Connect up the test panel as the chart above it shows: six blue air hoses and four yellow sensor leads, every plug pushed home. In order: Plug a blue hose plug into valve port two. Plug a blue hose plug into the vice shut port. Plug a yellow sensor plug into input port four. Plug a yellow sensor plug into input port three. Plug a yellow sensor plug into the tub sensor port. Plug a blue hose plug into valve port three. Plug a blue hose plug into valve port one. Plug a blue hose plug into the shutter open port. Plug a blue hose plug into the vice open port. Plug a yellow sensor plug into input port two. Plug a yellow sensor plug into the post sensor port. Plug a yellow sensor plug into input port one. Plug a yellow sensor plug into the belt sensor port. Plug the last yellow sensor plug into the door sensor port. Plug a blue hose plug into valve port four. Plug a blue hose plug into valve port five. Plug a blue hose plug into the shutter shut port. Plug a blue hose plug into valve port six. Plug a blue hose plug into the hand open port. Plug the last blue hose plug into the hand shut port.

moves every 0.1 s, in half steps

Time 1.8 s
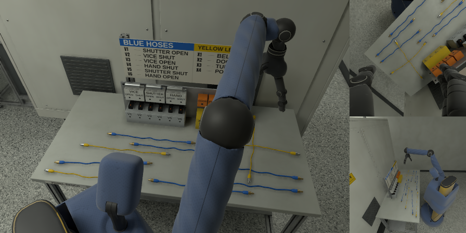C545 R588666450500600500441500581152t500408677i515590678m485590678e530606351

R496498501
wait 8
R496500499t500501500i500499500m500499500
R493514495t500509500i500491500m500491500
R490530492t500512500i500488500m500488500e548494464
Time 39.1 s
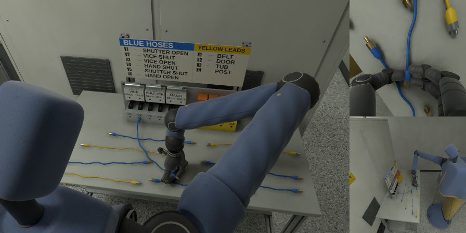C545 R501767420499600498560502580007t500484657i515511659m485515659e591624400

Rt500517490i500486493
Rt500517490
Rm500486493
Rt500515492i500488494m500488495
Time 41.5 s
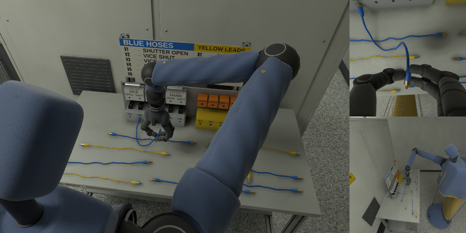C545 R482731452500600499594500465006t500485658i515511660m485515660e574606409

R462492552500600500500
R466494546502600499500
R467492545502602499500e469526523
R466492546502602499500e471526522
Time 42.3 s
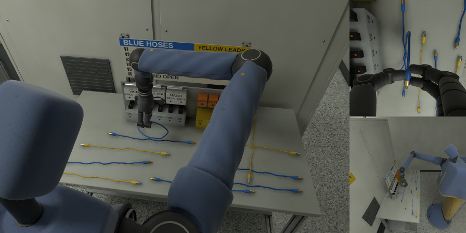C545 R468729474499600500473500404006t500485658i515511660m485515660e561616420

R467494545502598499500e464530522
R468494542502594499500e459512520
R468494542503592501500e455492518
R468492542503592501500e455498518
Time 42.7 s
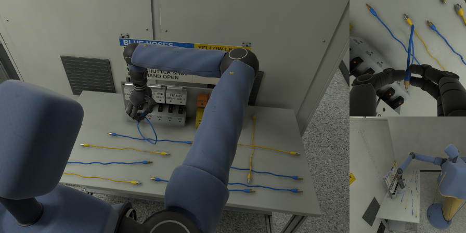C545 R462729483499600501417500444006t500485658i515511660m485515660e552618424

R466492546503592501500e442480518
R465494549502594499500e432462517
R463494554502582499500e423462517
R468502558502558499500e427482517
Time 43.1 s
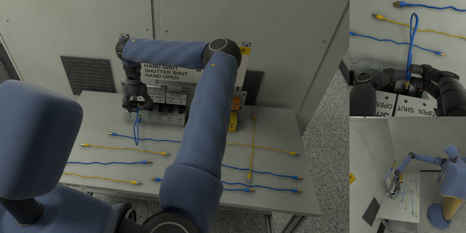C545 R455728495501600502400501503006t500485658i515511660m485515660e538612427

R478508555503534501500e442500515
R492514541
R501514522
R502506508
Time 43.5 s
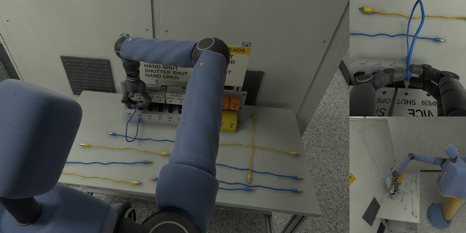C545 R454732503501600502401500513006t500485658i515511660m485515660e530612430

R500498500502500499500
hold
hold
R496498497
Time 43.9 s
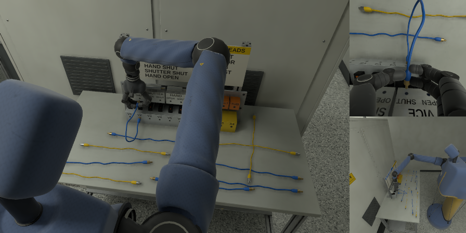C545 R454731503501600503401501513006t500485658i515511660m485515660e530613430

hold
R496498497
hold
hold
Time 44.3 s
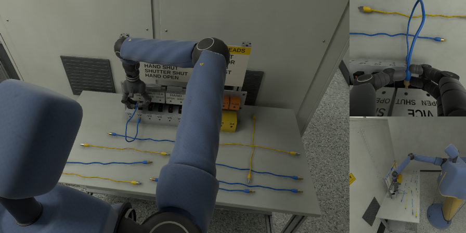C545 R453732503501600503401501513006t500485658i515511660m485515660e530613430

hold
hold
R498494505498498501500
R500492513494496501500
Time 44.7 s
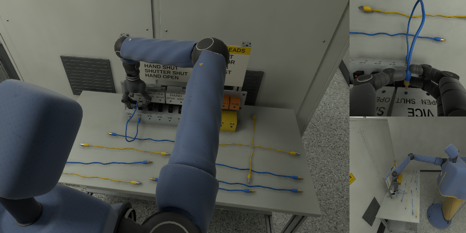C545 R454731504500600502401500512006t500485658i515511660m485515660e529613430

R501492515
R499496512
R499498507
R498498505
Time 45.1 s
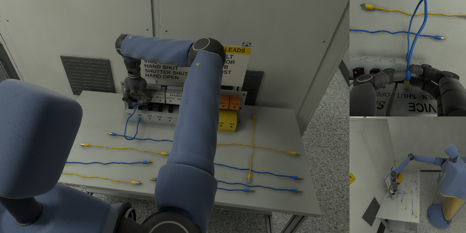C545 R454731506500600500401500512006t500485658i515511660m485515660e527613431

R499496507
R499496507
hold
R499498503
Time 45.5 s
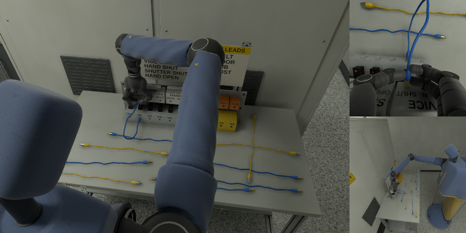C545 R454731507500600500401500512006t500485658i515511660m485515660e526613431

hold
hold
hold
hold
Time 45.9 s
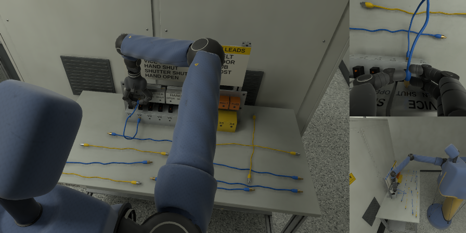C545 R454731507500600500401500512006t500485658i515511660m485515660e526614431

hold
hold
hold
R499496507
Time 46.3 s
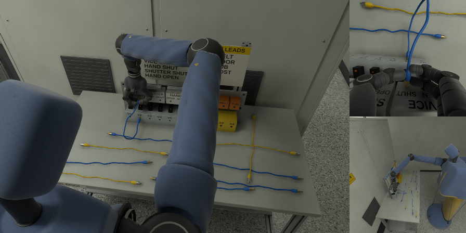C545 R454731507500600500401500512006t500485658i515511660m485515660e526614431

R500496513
R500498516
R501496518
R502496520
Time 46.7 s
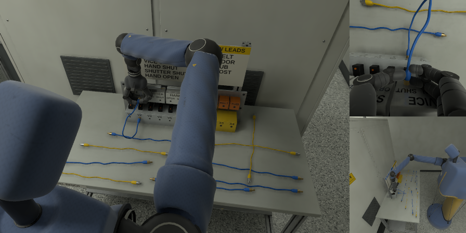C545 R454731510500600500401500512006t500485658i515511660m485515660e524614431

R502498520
hold
hold
hold
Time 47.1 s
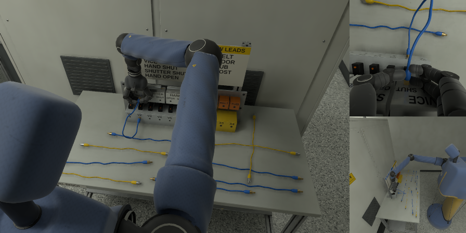C545 R454731510500600501401500510006t500485658i515511660m485514660e524614431

hold
hold
hold
hold
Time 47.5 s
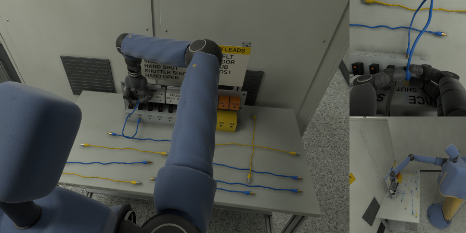C545 R454731510500600501401500510006t500485658i515511660m485514660e524614431

hold
hold
R499496507
R498496501
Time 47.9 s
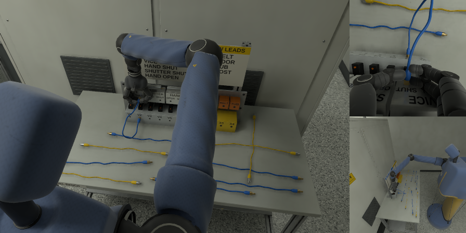C545 R455731510500600501401500511006t500485658i515511660m485514660e525614431

R498496496
R497496495
R497496495
R497496495
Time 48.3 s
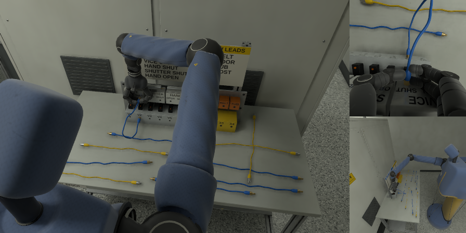C545 R454731510500600500401500511006t500485658i515511660m485514660e525614431

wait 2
Rt500516490i500486492m500486493
Rt500507495i500495496m500494496
Rt500496500i500506500m500504500
Rt500492501i500510500m500507500
Rt500492501i500511500m500507500
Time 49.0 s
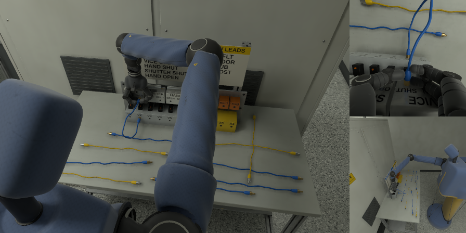C545 R454731509500600500401500511013t500481658i515515660m485517660e525614431

Rm500506501
Rt500498500i500503500m500502500
hold
Rt500501500i500499500m500499500
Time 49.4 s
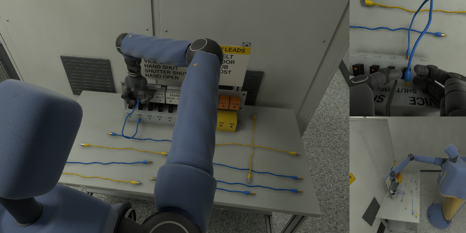C545 R454731509500600500401500512024t500476659i515523660m485522660e525614431

R499498498
hold
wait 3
R498492496
R497480495
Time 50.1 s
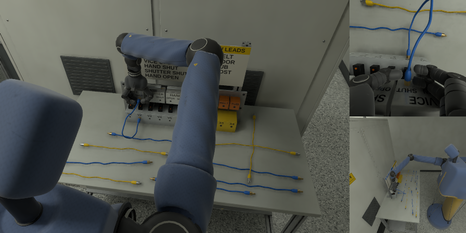C545 R455730509500600500401500511022t500477659i515522660m485521660e525614431

R501468493e502480495
R508460486e509468491
R531466474500490500500e525452484
R559480459500476500500e555450475
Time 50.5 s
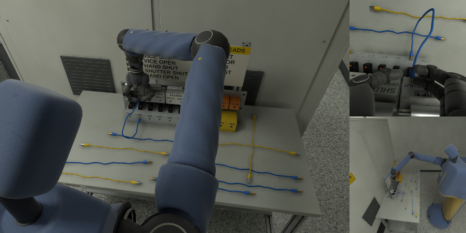C545 R459724505500600500400500507022t500477659i515522660m485521660e529606428

R584498445500460500500
R598514438498448501500e601494468
R602522440498440501500e600502466
R600532441497434499500
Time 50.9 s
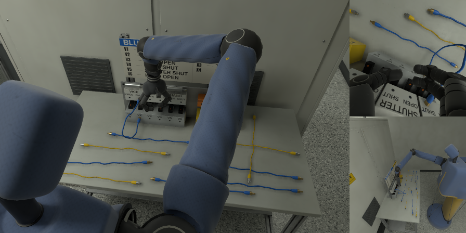C545 R480727493500600501405500467022t500477659i515522660m485521660e550601421

R596534446499432498500
R597536448500432500500
R600536453500434500500
R601536455497432499500e580528463
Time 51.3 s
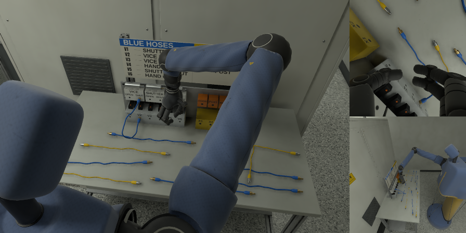C545 R502736483500600501433500426022t500477659i515522660m485521660e567600412

R604538457499432498500e586542461
R604540457500432500500e589548454
R602538458500432500500e582544451
R604538457499432498500e574536451
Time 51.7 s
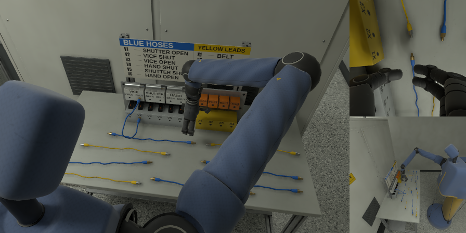C545 R525745474499600500478500402022t500477659i515522660m485521660e586608401

R598534458499440498500e571542450
R586530462499454498500e565540451
R570526469500470500500e547528461
R547516481502486499500
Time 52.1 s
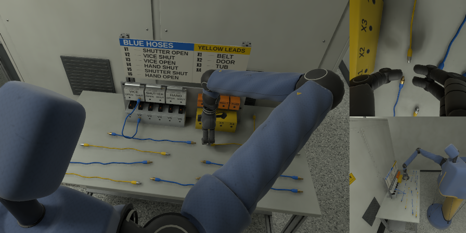C545 R542751467499600500508500400022t500477659i515522660m485521660e599614391

R527508490
R508502493499500498500
hold
hold
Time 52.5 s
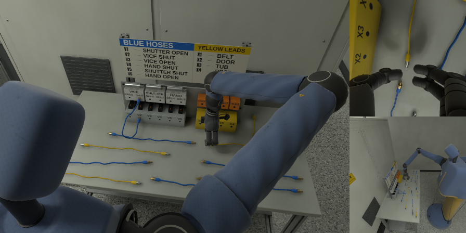C545 R544752466500600499509499400022t500477659i515522660m485521660e601615389

hold
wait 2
R497494499
hold
hold
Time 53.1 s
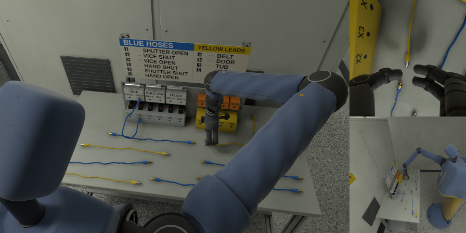C545 R544752466500600500508499400022t500477659i515522660m485521660e601614389

hold
R509510500500502500500
R520524503e513538495
R527538504500504500500e520558491
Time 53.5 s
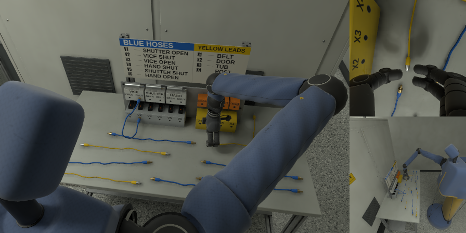C545 R547755467500600499507499400022t500477659i515522660m485521660e602617388

R529544503502506499500
R521544500
R509538500502502499500
R502530499
